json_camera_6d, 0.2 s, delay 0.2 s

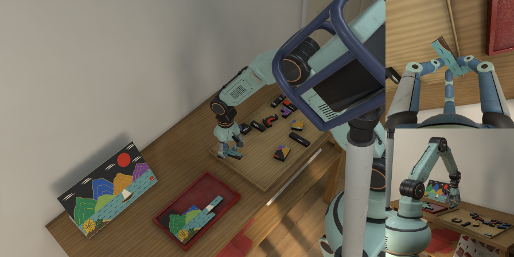R 138 80 1487, 13 67 73, -99 8 11, 25, tips 0 -20 146, 22 12 147, -15 7 146. Base. Camera 1221, -13 -68 -73
{"arm": {"position": [0.138, 0.080, 1.487], "rotation": [-0.021, 0.735, -0.678, -0.991, 0.075, 0.112], "gripper": 0.025, "thumb": [0.000, -0.020, 0.146], "index": [0.022, 0.012, 0.147], "middle": [-0.015, 0.007, 0.146]}, "base": [0.000, 0.000, 0.000]}

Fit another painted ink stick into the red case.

{"arm": {"position": [0.135, 0.121, 1.450], "rotation": [-0.544, 0.662, -0.515, -0.828, -0.327, 0.455], "gripper": 0.010, "thumb": [0.000, -0.020, 0.146], "index": [0.017, 0.010, 0.146], "middle": [-0.012, 0.007, 0.145]}, "base": [0.000, 0.000, 0.000]}
